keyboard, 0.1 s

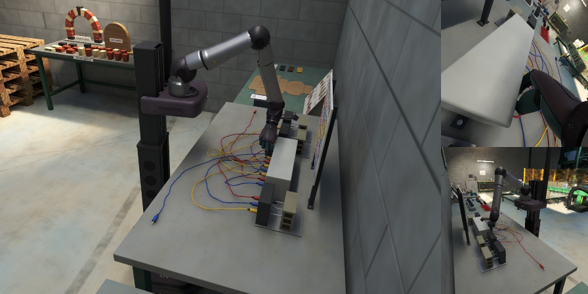R 276 801 1326, -1 100 -1, -32 -1 -95, 9, tips 13 33 125, 24 58 127, 6 55 126, -10 43 56, -22 42 51. Base. Camera 855, 3 51 86, 100 -5 0

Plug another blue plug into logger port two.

> r1 z6 thumb 0 -3 0 index -1 3 0 middle 0 2 0
